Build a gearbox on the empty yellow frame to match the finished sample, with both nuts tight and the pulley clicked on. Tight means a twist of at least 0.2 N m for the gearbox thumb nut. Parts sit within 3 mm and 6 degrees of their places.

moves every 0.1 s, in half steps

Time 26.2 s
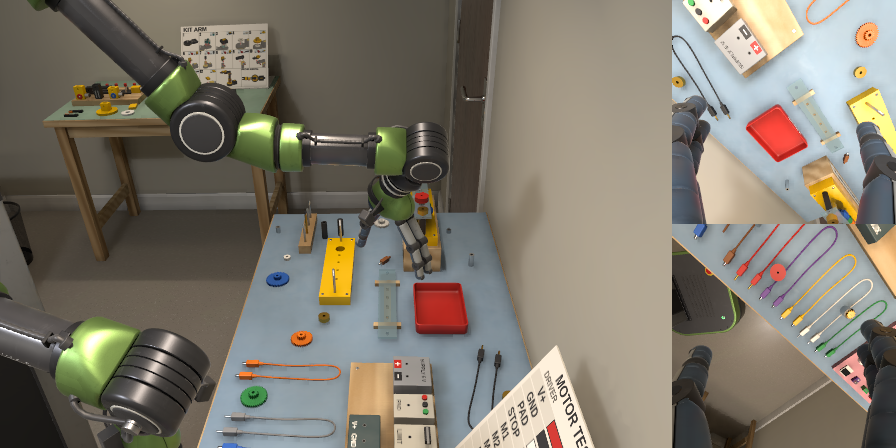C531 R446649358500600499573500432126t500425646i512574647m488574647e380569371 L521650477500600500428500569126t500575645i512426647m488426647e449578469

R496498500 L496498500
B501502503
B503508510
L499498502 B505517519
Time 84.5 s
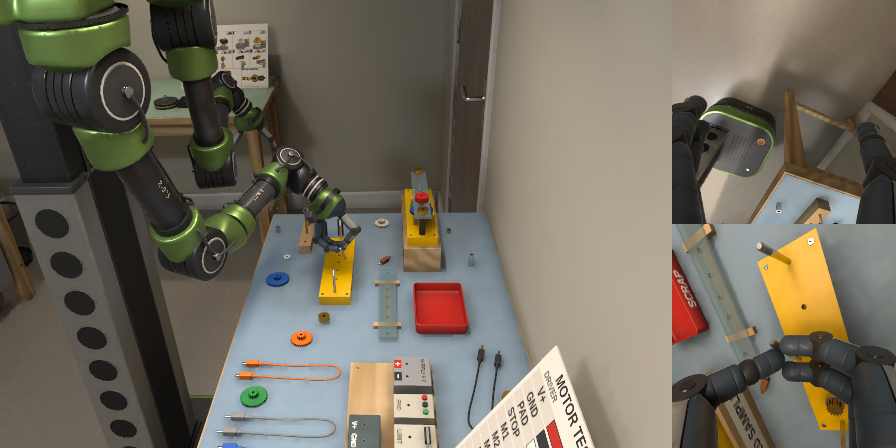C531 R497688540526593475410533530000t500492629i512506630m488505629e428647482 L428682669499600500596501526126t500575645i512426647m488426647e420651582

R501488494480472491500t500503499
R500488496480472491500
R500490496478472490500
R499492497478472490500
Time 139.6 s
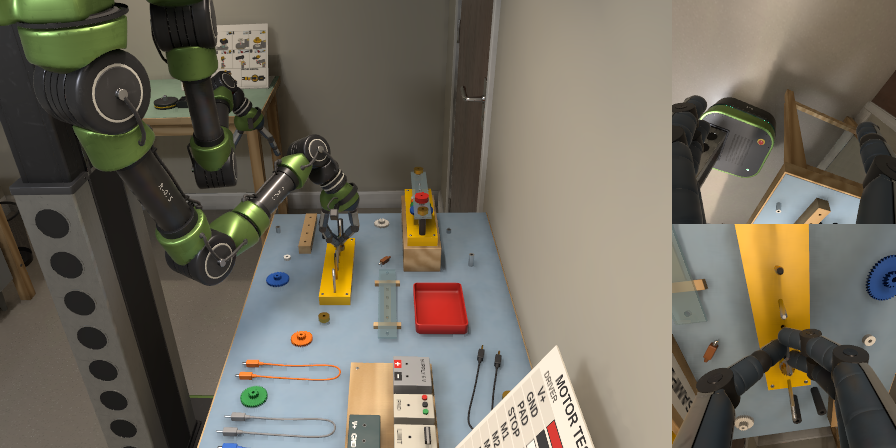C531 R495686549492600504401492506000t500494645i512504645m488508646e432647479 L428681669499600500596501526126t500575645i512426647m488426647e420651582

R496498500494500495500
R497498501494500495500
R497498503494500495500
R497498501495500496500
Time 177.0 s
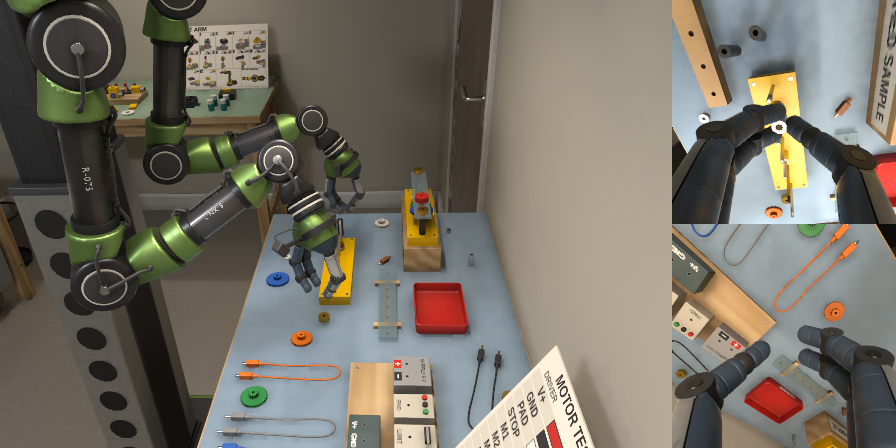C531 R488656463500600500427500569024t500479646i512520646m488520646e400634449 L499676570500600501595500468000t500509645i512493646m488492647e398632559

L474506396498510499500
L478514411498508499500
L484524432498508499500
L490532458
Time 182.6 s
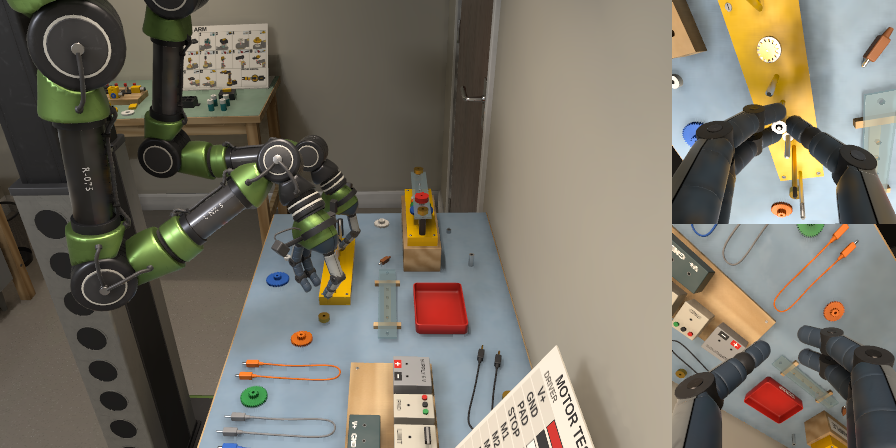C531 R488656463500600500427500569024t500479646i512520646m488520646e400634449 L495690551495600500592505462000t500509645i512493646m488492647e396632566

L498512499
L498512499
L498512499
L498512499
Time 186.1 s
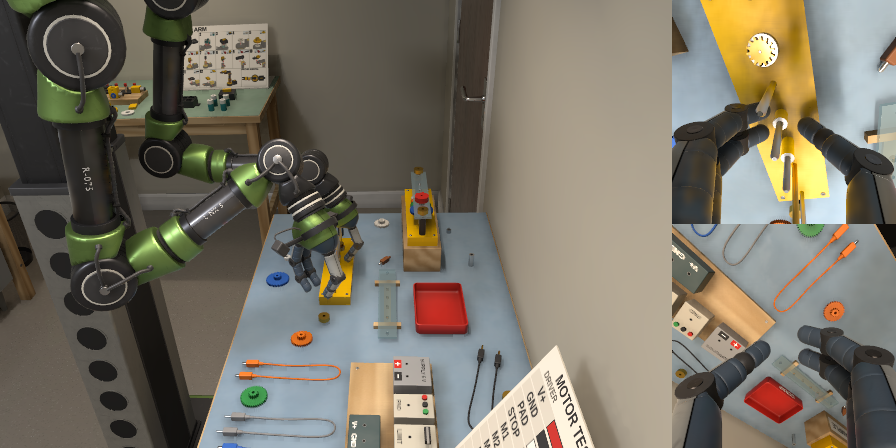C531 R488656463500600500427500569024t500479646i512520646m488520646e400634449 L495697550495600500592505462024t500521645i512480647m488480647e396632566

L499422502
L502400501
L515388496500502500500
L534388489
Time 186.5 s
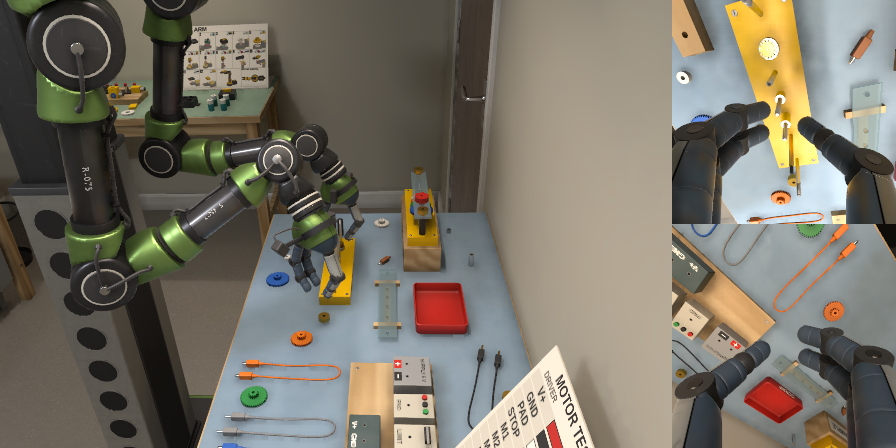C531 R488656463500600500427500569024t500479646i512520646m488520646e400634449 L497680550496600500592504462024t500521645i512480647m488480647e396632566

L558402482501504498500
L579416476501506498500
L593428478501508498500
L599436480498508499500
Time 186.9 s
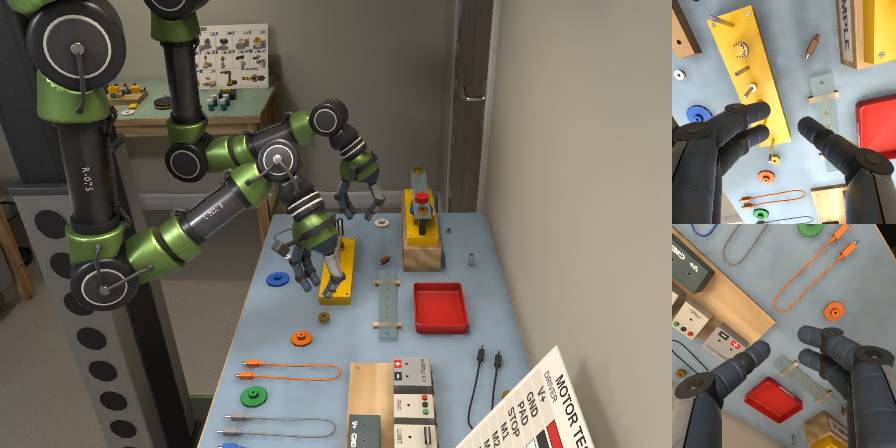C531 R488656463500600500427500569024t500479646i512520646m488520646e400634449 L510666546497600501591503458024t500521645i512480647m488480647e412635565

L604446483498508499500
L608456485498508499500
L614466490501510498500
L617474493501510498500
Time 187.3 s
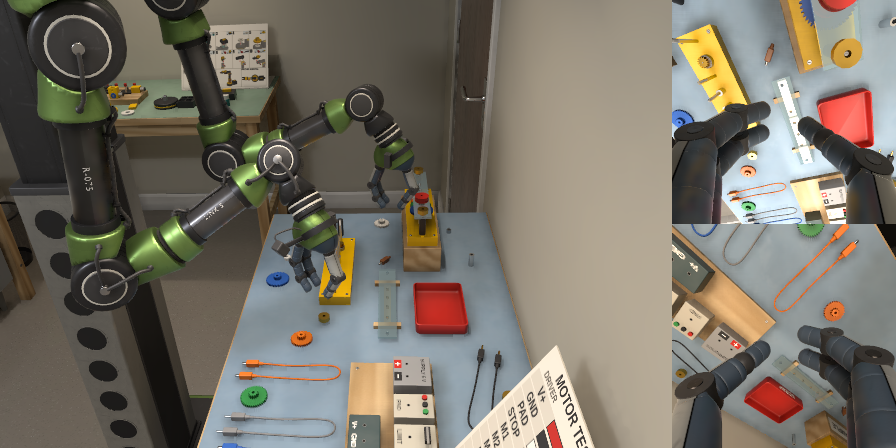C531 R488656463500600500427500569024t500479646i512520646m488520646e400634449 L530659544497600500589503454024t500521645i512480647m488480647e433634562

L619484494499510497500
L617492498499510497500
L617502502500508496500
L619508509500508496500
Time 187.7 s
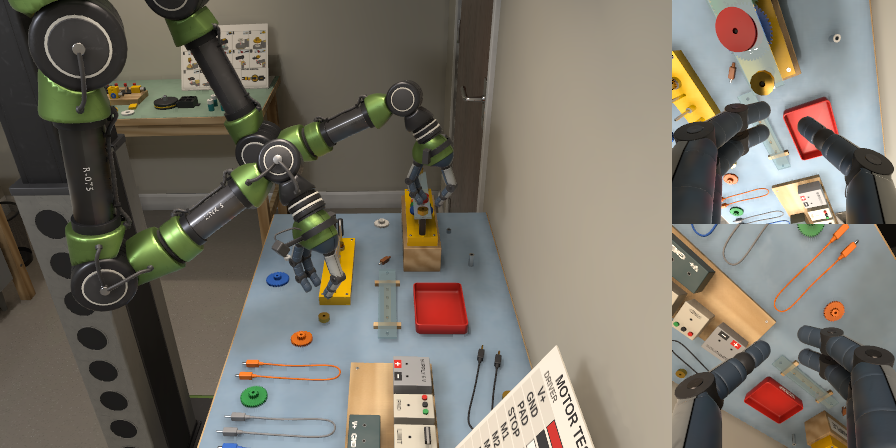C531 R488656463500600500427500569024t500479646i512520646m488520646e400634449 L551658544498600501586502449024t500521645i512480647m488480647e453630561

L615520516
L610528523499504497500
L595534527
L579532529500502496500
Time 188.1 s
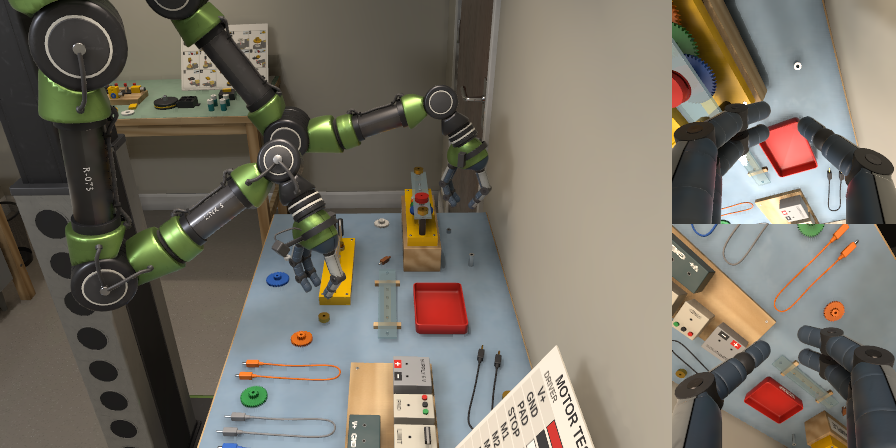C531 R488656463500600500427500569024t500479646i512520646m488520646e400634448 L570663548498600500584502446024t500521645i512480647m488480647e469622561

L557526523
L538518517
L520510509
hold
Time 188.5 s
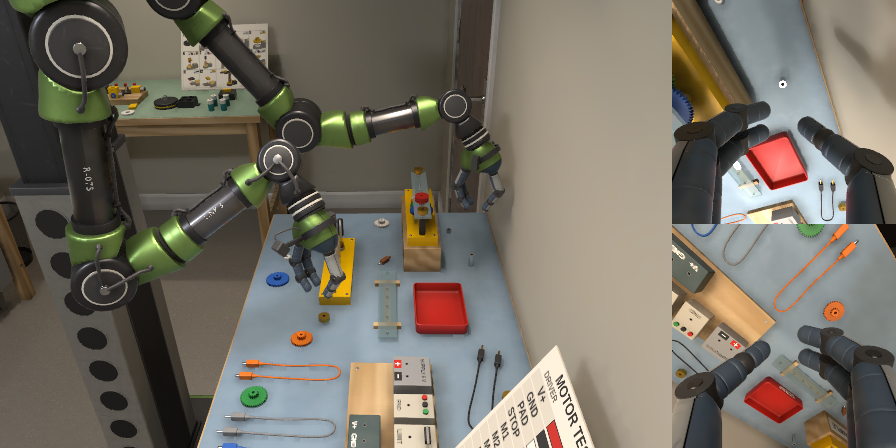C531 R488656463500600500427500569024t500479646i512520646m488520646e400634448 L577666550499600500584501446024t500521645i512480647m488480647e476618562

hold
L498498499
L498498499
hold
R498504499 L498502499
R498514499e504516502 L498514499e501514498
R498530499e504534502 L498530499e501532498
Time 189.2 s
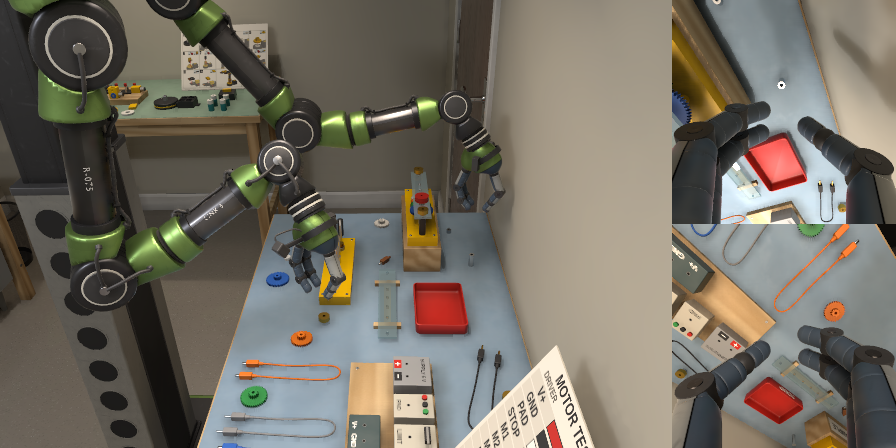C531 R488657463500600500427500569024t500479646i512520646m488520646e400634448 L577667550500600500584500446024t500521645i512480647m488480647e476618562

R498548499e502548501 L497548501e500548500
R498560499e498552499 L497560501e500552500
R497562501e498552499 L498562499e500552500
R497558501e500552500 L498558499e501552498
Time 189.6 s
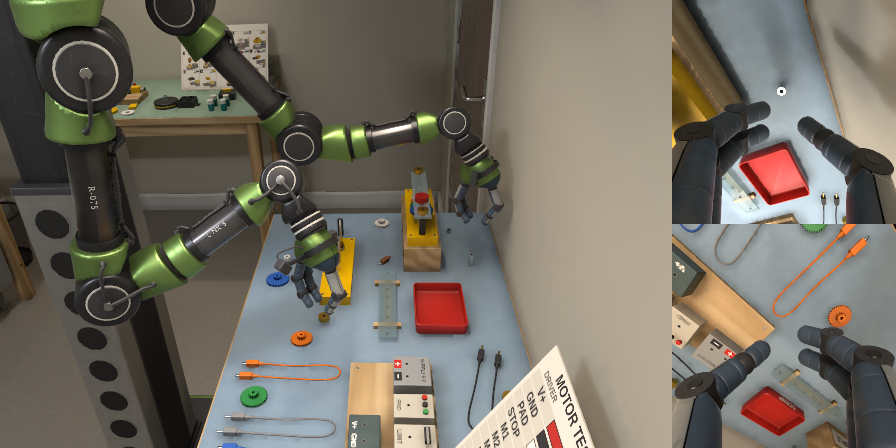C531 R488667463500600500427500569024t500479646i512520646m488520646e399643448 L577677550500600500584500446024t500521645i512480647m488480647e476627562

R497552501e502552501 L498550499e503552499
R498552499e504552502 L497548501e503552499
R498552499e504552502 L497548501e503552499
R498548499e504554502 L498548499e503552499
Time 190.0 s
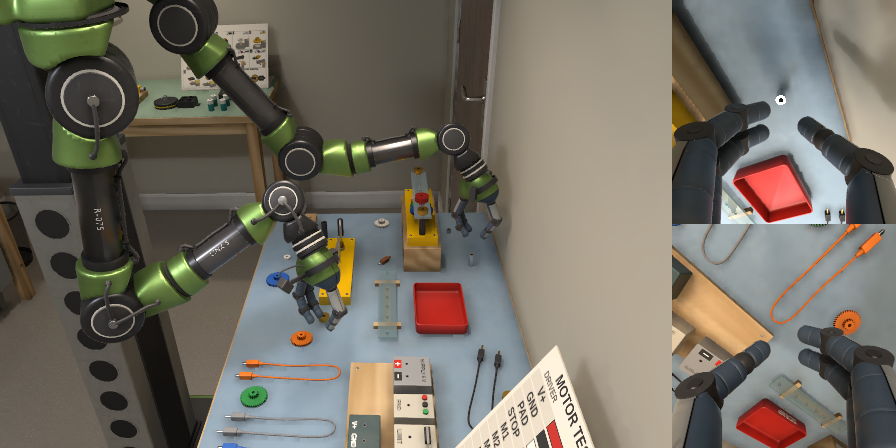C531 R488676463500600500427500569024t500479646i512520646m488520646e399652448 L577686550500600500584500446024t500521645i512480647m488480647e476636562

R498538499e509554504 L498538499e503552499
L498522499
hold
hold
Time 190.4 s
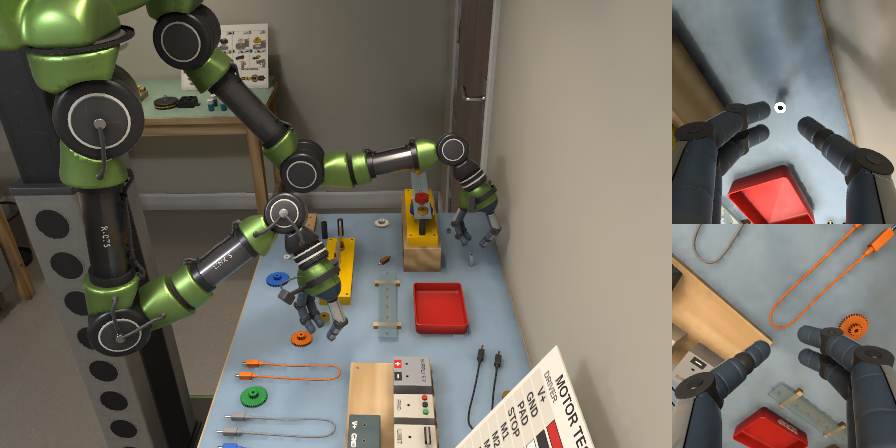C531 R488681463500600500427500569024t500479646i512520646m488520646e400659449 L577691550500600500584500446024t500521645i512480647m488480647e476643562

R497502501
hold
hold
hold
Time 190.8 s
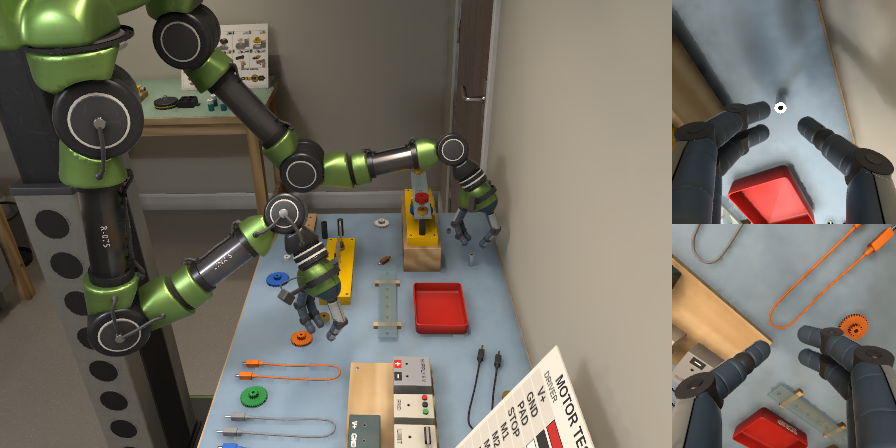C531 R488681463500600500427500569024t500479646i512520646m488520646e400659448 L577691550500600500584500446024t500521645i512480647m488480647e476643562

L500504500
L499512502
L499522502
L497530501
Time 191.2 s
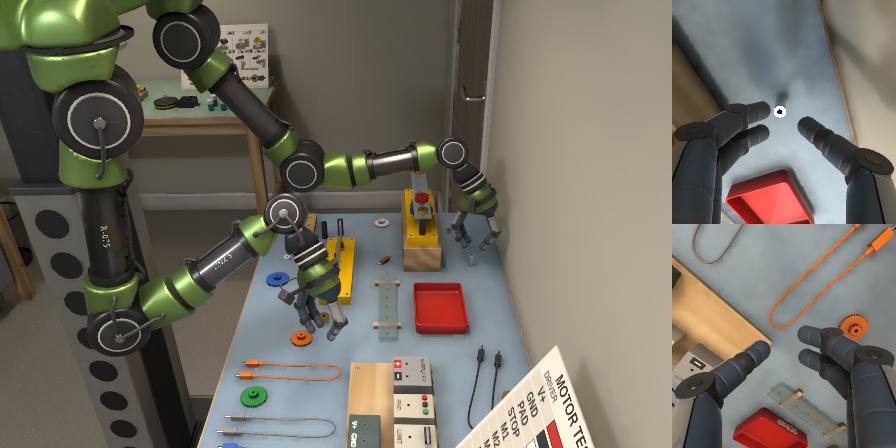C531 R488681463500600500427500569024t500479646i512520646m488520646e400659448 L577694551500600500584500446024t500521645i512480647m488480647e476643562

L498536499
L498536499
L498532499
L498526499
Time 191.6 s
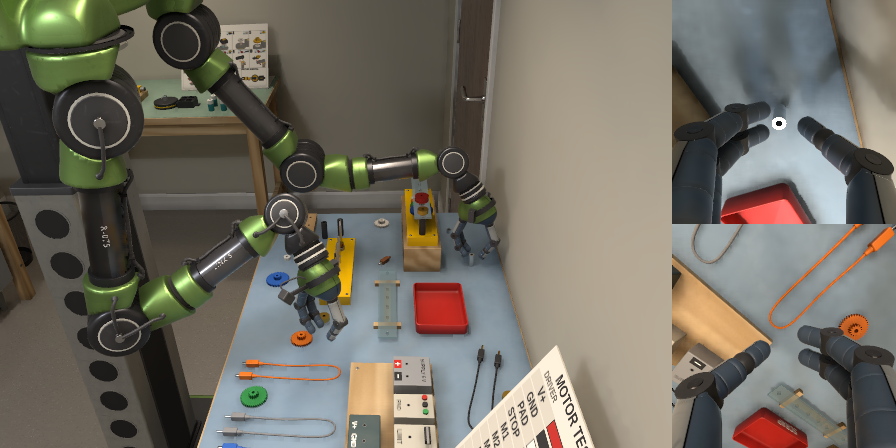C531 R488681463500600500427500569024t500479646i512520646m488520646e400659448 L577700550500600500584500446024t500521645i512480647m488480647e476643562

L498520499
L498514499
L498508499
hold
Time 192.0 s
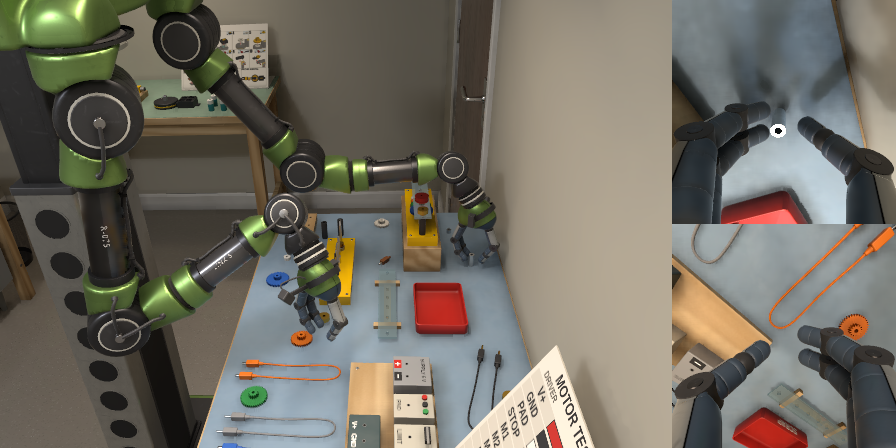C531 R488681463500600500427500569024t500479646i512520646m488520646e400659448 L577703550500600500584500446024t500521645i512480647m488480647e476643562

hold
hold
Lt500496500i500504500m500505500
Lt500495500i500505500
Li500505500m500505500
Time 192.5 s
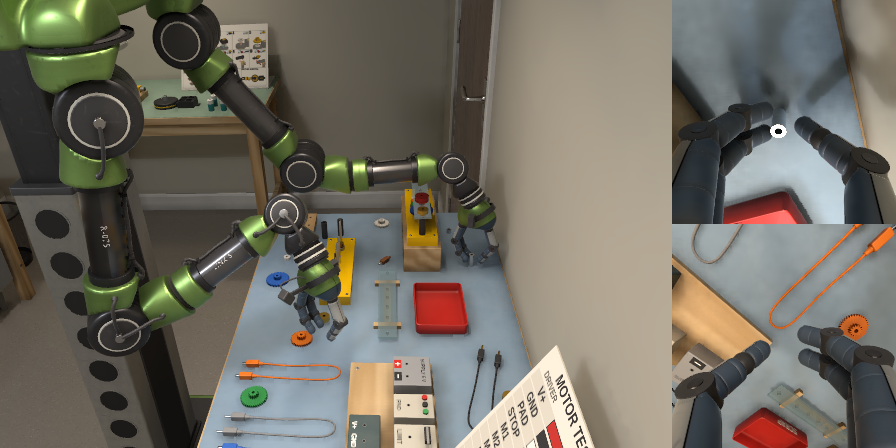C531 R488681463500600500427500569024t500479646i512520646m488520646e400659448 L577703550500600500584500446017t500517645i512483647m488484647e476643562

Lt500495500i500505500m500506500
Lt500495500i500505500m500505500
Lt500495500i500505500m500506500
Lt500495500i500505500m500506500
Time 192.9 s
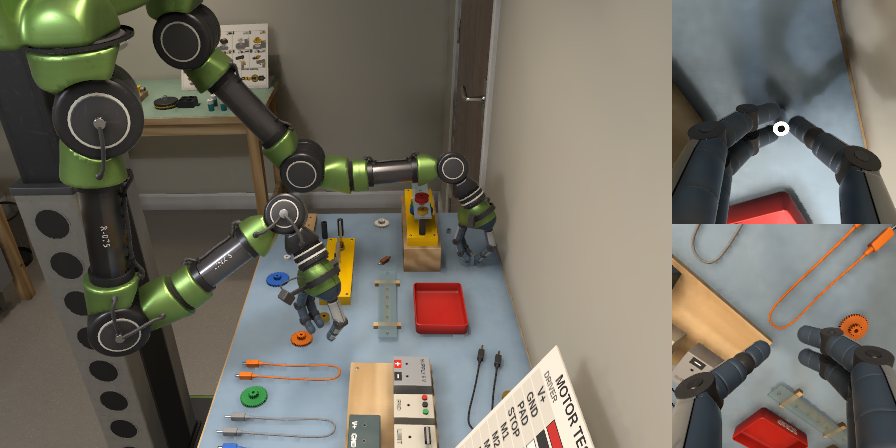C531 R488681463500600500427500569024t500479646i512520646m488520646e400659448 L577703550500600500584500446007t500512645i512488647m488489647e476643562

Lt500495500i500505500m500506500
Lt500500499i500502500m500506500
Lt500497498i500503498m500502498
Lt500495497i500505497m500502497
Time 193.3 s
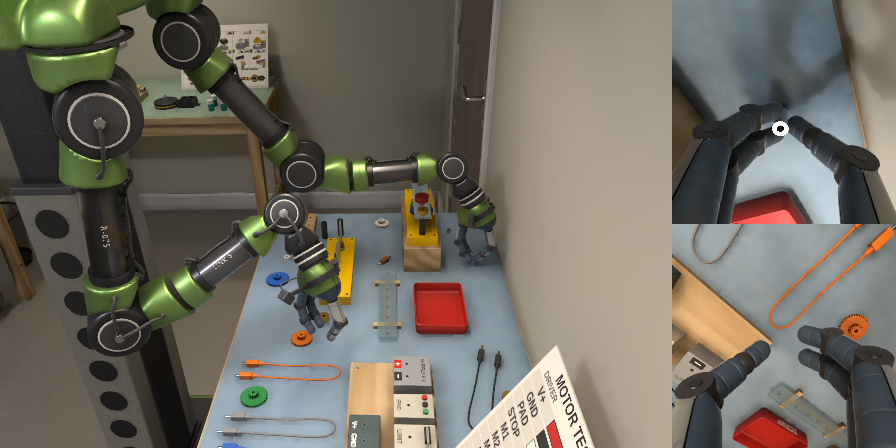C531 R488681463500600500427500569024t500479646i512520646m488520646e400659448 L577703550500600500584500446002t500511645i512490647m488494647e476643562

Li500504498m500501498
Lt500495498
Lt500496499m500501500
Lt500497500
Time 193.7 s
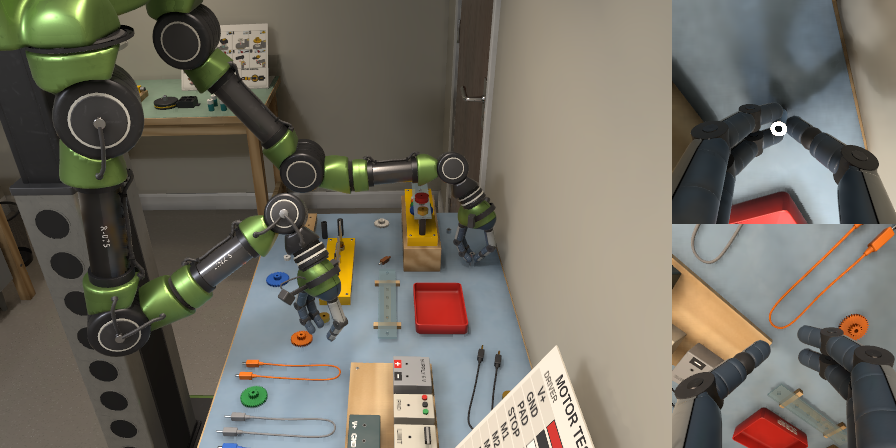C531 R488681463500600500427500569024t500479646i512520646m488520646e400659448 L577703550500600500584500446001t500509645i512490646m488493646e476643562

L497488501
L497470501
L496446494
L493426482
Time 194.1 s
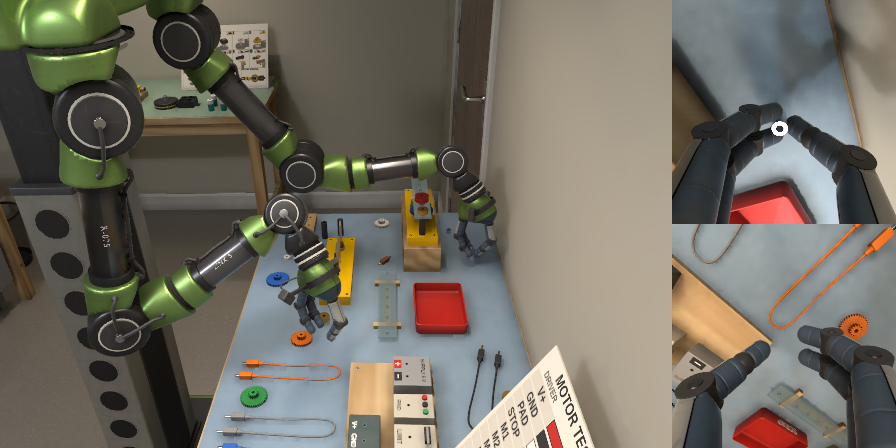C531 R488681463500600500427500569024t500479646i512520646m488520646e400659448 L577697550500600500584500446001t500510645i512490646m488493646e475643562

L488416464500502500500
L481420444500504500500
L470428430500506500500
L457436424500508500500
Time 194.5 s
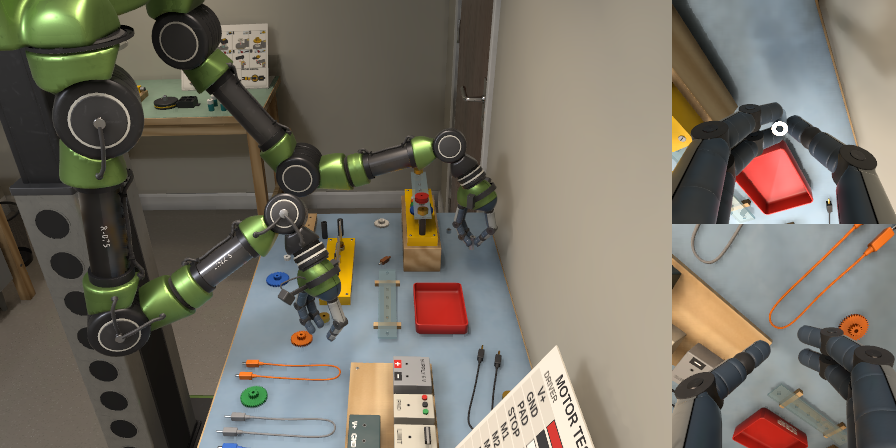C531 R488681463500600500427500569024t500479646i512520646m488520646e400659448 L573684540500600500583500444001t500510645i512490646m488493646e474644559

L442442435502510501500
L426448450500512500500t500496498m500501500
L413456465499512502500t500495498i500505499m500502500
L404462479499512502500i500505498
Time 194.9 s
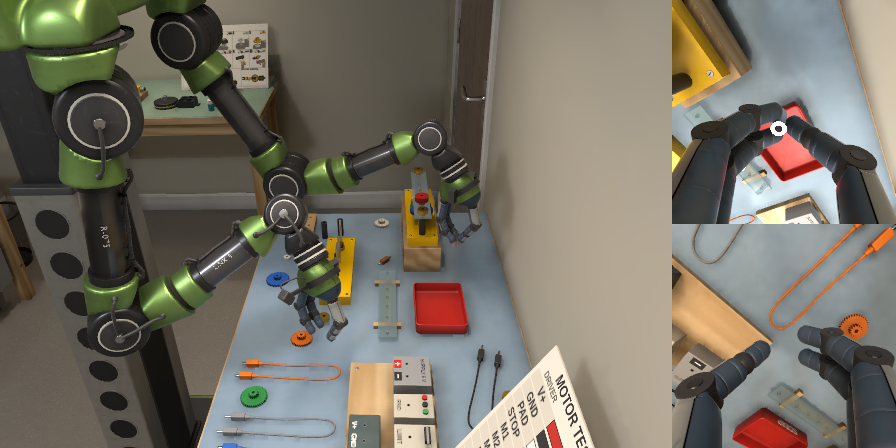C531 R488681463500600500427500569024t500479646i512520646m488520646e400659448 L561675532501600501579500439001t500509645i512490647m488493647e467648556

L398470487499512502500i500506498
L395476495499512502500m500503499
L395478495499514502500
L395478495501514503500
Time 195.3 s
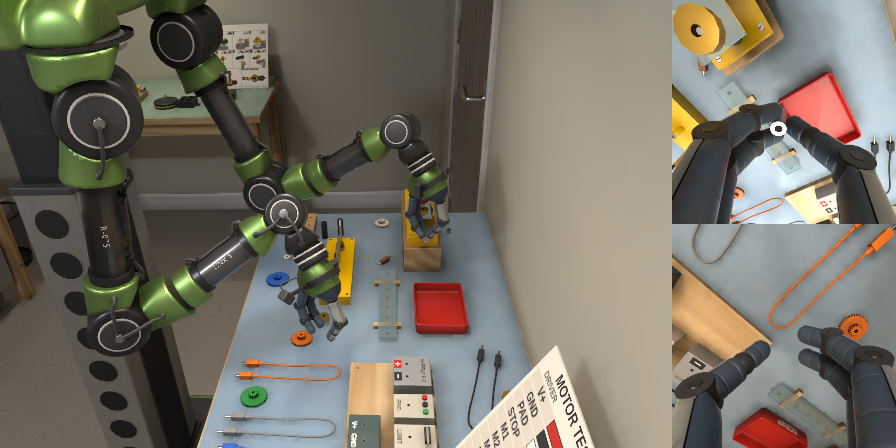C531 R488681463500600500427500569024t500479646i512520646m488520646e400659448 L543671530501600500574500433000t500509645i512490647m488494647e455653557

L395480495502514501500
L393482498502512501500
L392486502499512502500
L393490505499514502500
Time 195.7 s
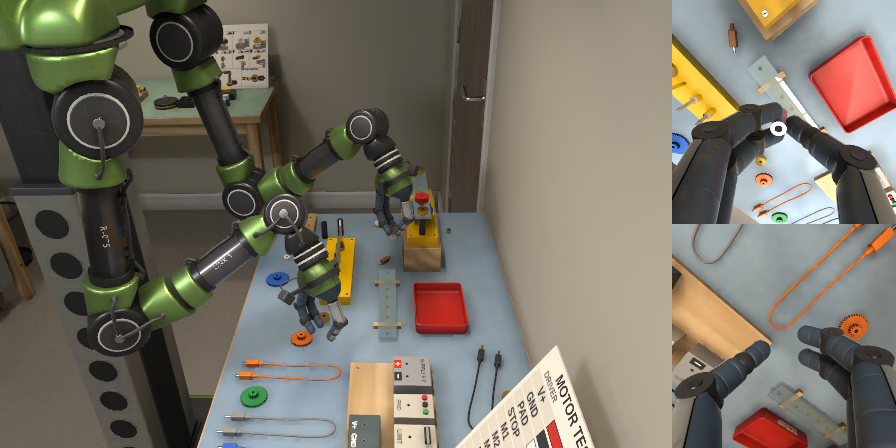C531 R488681463500600500427500569024t500479646i512520646m488520646e400659448 L525668530501600501569500427000t500509645i512490647m488494647e442657559

L392496507499514502500
L390502510499514502500
L390506510499512502500
L391508513499512502500
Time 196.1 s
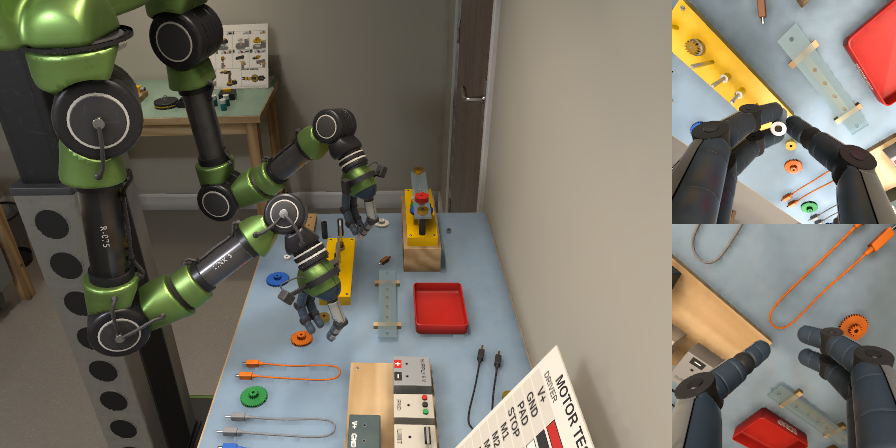C531 R488681463500600500427500569024t500479646i512520646m488520646e400659449 L506668531501600500563500422000t500509645i512490647m488494647e427660562

L403516511502512501500
L425530510502510501500t500497499i500505498m500500499
L452538505
L475538502
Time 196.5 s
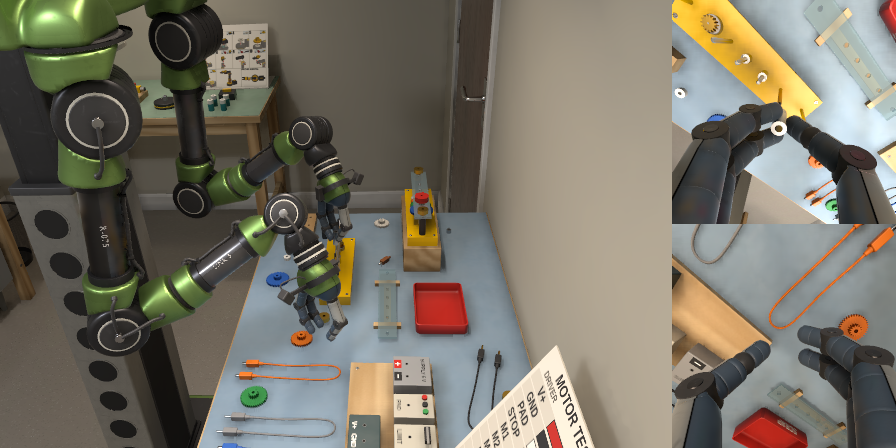C531 R488681463500600500427500569024t500479646i512520646m488520646e400659449 L494673533501600501558500419000t500509645i512490647m488493646e411659566

L489530500m500501500
hold
hold
hold
hold
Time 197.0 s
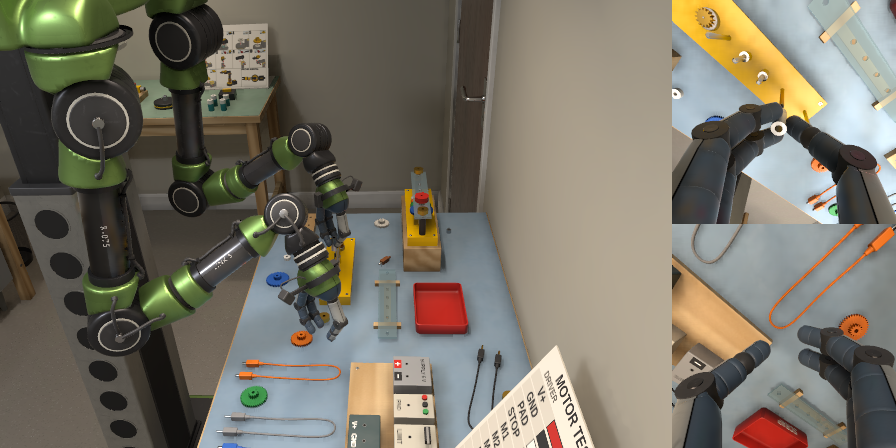C531 R488681463500600500427500569024t500479646i512520646m488520646e400659449 L493676533500600501558501419000t500509645i512490647m488493646e408659567

L498502499503500499500
L498504499506500496500
L499506497507500494500
L497506497507500494500
